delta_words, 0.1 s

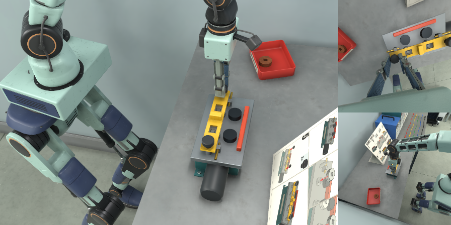R 66 731 739, 1 100 -1, -32 0 -95, 28. Camera 862, -7 74 67, 100 10 0

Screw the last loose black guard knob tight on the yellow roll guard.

R cw 1 open 18
